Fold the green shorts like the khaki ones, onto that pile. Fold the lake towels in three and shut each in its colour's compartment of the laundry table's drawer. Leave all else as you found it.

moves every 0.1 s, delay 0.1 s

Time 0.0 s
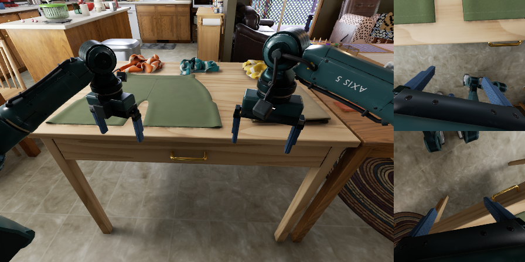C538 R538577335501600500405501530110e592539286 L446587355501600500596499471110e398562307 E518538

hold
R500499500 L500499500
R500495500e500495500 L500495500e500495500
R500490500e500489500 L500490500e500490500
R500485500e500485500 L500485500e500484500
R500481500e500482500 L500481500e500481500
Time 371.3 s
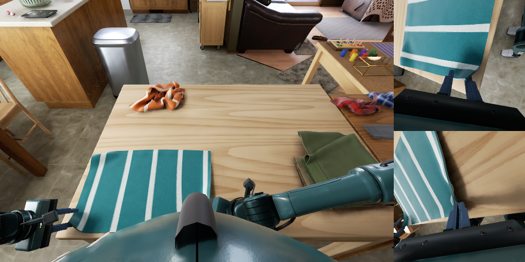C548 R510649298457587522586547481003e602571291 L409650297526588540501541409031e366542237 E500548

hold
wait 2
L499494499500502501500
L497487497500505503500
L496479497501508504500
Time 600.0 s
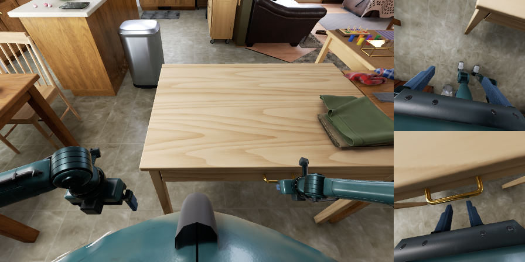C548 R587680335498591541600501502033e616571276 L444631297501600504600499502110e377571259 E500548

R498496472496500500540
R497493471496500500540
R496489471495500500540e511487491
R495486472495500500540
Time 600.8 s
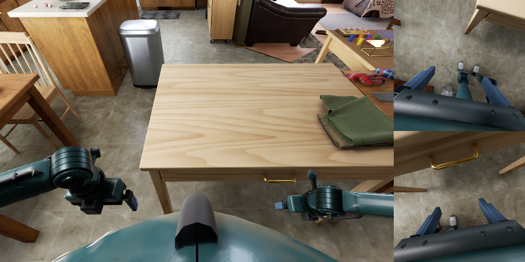C548 R583669313499596528600501501092e625563267 L444631297501600504600499502110e377571260 E500548

R490474482495500500500
R491474485495500500500
R491474487496500500500
R491474488496500500500
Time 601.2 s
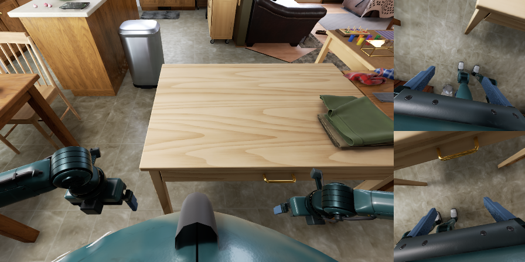C548 R579657305499598522600501501110e629557262 L444631297501600504600499502110e377571260 E500548

R490473489497500500500e504488496
R491473490497500500500
R491475492497500500500
R492478494497500500500
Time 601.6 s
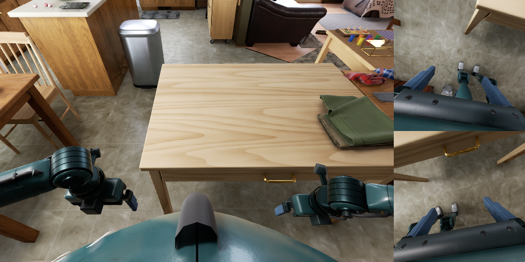C548 R575646300499598517600501501110e631552260 L444631297501600504600499502110e377571260 E500548

R494482497
R497487498498500500500
R498494499
R499498500
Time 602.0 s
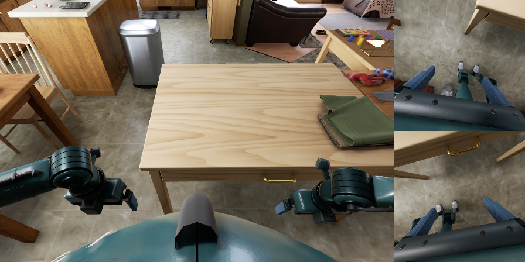C548 R573639299499599514600501501110e632550259 L444631297501600504600499502110e377571260 E500548

hold
hold
hold
hold
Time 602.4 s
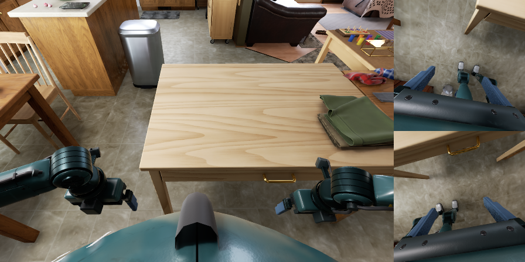C548 R572638299499599514600501501110e631550259 L444631297501600504600499502110e377571260 E500548

hold
hold
hold
hold
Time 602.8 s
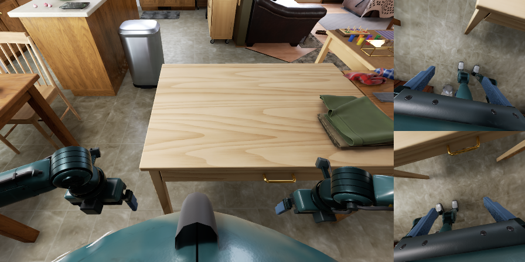C548 R572638299499599514600501501110e631550259 L444631297501600504600499502110e377571260 E500548

done
